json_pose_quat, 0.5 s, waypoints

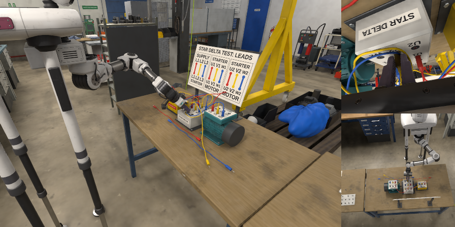R 734 -183 103, 68 -9 -73, 14 99 1, 11. Base. Camera 96 -963 610, 49 74 -47, 83 -55 -1
{"arm": {"position": [0.734, -0.183, 0.103], "rotation": [0.366, 0.067, 0.928, -0.022], "gripper": 0.011}, "base": [0.000, 0.000, 0.000]}

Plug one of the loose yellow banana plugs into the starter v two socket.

{"arm": {"position": [0.734, -0.184, 0.104], "rotation": [0.364, 0.066, 0.929, -0.023], "gripper": 0.025}}
